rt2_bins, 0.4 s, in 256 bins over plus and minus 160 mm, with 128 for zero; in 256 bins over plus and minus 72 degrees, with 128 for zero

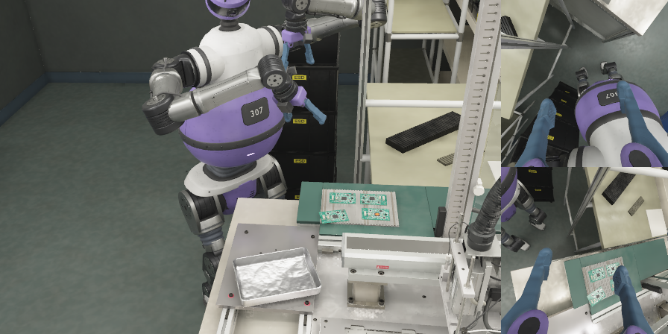R 513 -73 227, -1 54 -84, 93 32 19, 100. L 298 81 280, 0 0 -100, 0 -100 0, 100. Camera 1568 -983 967, -70 47 -54, 59 81 -6

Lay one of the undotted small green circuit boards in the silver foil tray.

0 223 95 58 132 144 73 0 128 128 128 128 128 128 0
